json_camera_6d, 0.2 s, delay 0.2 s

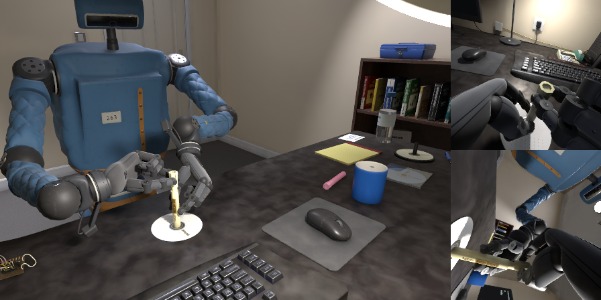R -122 59 677, 99 8 12, -5 -59 80, 4, tips 16 31 123, 25 59 125, 6 45 63, -14 43 57. L -106 133 707, -44 85 -29, -86 -31 40, 4, tips 15 -31 123, 24 -58 125, 6 -44 67, -13 -42 60. Camera 407, -1 -94 -33
{"right": {"position": [-0.122, 0.059, 0.677], "rotation": [-0.135, 0.800, 0.584, -0.053, -0.594, 0.802], "gripper": 0.004, "thumb": [0.016, 0.031, 0.123], "index": [0.025, 0.059, 0.125], "middle": [0.006, 0.045, 0.063], "ring": [-0.014, 0.043, 0.057]}, "left": {"position": [-0.106, 0.133, 0.707], "rotation": [-0.251, -0.427, -0.868, -0.862, -0.309, 0.401], "gripper": 0.004, "thumb": [0.015, -0.031, 0.123], "index": [0.024, -0.058, 0.125], "middle": [0.006, -0.044, 0.067], "ring": [-0.013, -0.042, 0.060]}}

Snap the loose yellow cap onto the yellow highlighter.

{"right": {"position": [-0.121, 0.073, 0.681], "rotation": [-0.145, 0.795, 0.588, -0.050, -0.600, 0.798], "gripper": 0.000, "thumb": [0.020, 0.045, 0.120], "index": [0.024, 0.045, 0.120], "middle": [0.006, 0.045, 0.064], "ring": [-0.013, 0.043, 0.057]}, "left": {"position": [-0.106, 0.133, 0.707], "rotation": [-0.251, -0.427, -0.868, -0.862, -0.309, 0.402], "gripper": 0.000, "thumb": [0.016, -0.035, 0.122], "index": [0.024, -0.054, 0.124], "middle": [0.006, -0.044, 0.067], "ring": [-0.013, -0.042, 0.059]}}
